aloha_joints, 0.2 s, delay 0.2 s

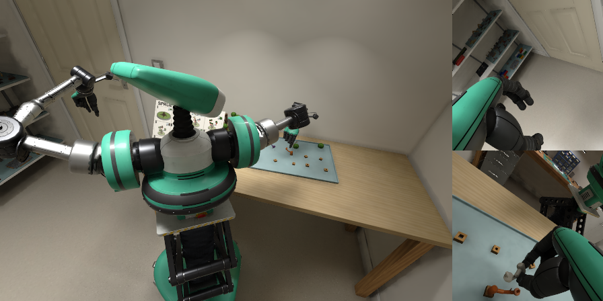R joints 117 74 -142 49 -57 115 7, 280 -615 91, -13 10 -99, -76 63 16, 2, tips 15 34 124, 16 57 126, 7 45 64, -10 43 56, -22 42 51. L joints -8 110 36 115 81 -84 67, 475 368 331, 0 0 -100, -85 -53 0, 45, tips 15 -16 124, 24 -76 125, 6 -77 125, -10 -40 66, -21 -39 59. Torso joints 242. Base. Camera -538 44 835, 74 -24 -63, -28 -96 3
[-0.142, 1.916, 0.623, 2.003, 1.421, -1.463, 1.163, 0.47, 0.015, -0.016, 0.124, 0.024, -0.076, 0.125, 0.006, -0.077, 0.125, -0.010, -0.040, 0.066, -0.021, -0.039, 0.059, 2.036, 1.293, -2.486, 0.853, -1.000, 2.007, 0.125, 0.02, 0.015, 0.034, 0.124, 0.016, 0.057, 0.126, 0.007, 0.045, 0.064, -0.010, 0.043, 0.056, -0.022, 0.042, 0.051, 0.242, 0.000, 0.000, 0.000]

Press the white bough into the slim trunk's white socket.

[-0.141, 1.916, 0.623, 2.003, 1.421, -1.464, 1.163, 0.47, 0.015, -0.016, 0.124, 0.024, -0.076, 0.125, 0.006, -0.077, 0.125, -0.010, -0.040, 0.066, -0.021, -0.039, 0.059, 2.043, 1.356, -2.456, 0.845, -0.808, 2.004, 0.606, 0.00, 0.016, 0.043, 0.122, 0.017, 0.049, 0.124, 0.007, 0.044, 0.064, -0.010, 0.043, 0.056, -0.021, 0.042, 0.052, 0.242, 0.000, 0.000, 0.000]
